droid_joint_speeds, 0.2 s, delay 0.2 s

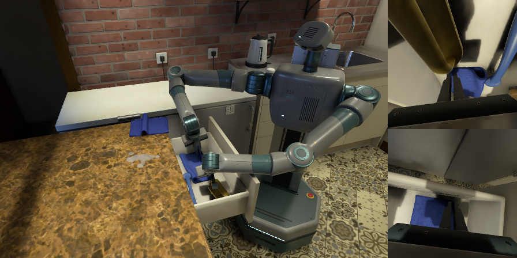R joints 101 78 -123 126 92 -87 -2, 323 -453 28, -37 -5 -93, -70 68 24, 7. L joints 69 -23 -77 45 -83 90 -69, 461 -316 30, -53 -25 -81, 66 -73 -20, 7. Torso joints 545. Camera 1246 28 859, -73 -40 -55, -47 88 -1

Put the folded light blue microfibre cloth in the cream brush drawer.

[0.00, 0.00, 0.00, 0.00, 0.00, 0.00, 0.00, 0.94, 0.00, 0.00, 0.00, 0.00, 0.00, 0.00, 0.00, 0.95, -0.001]
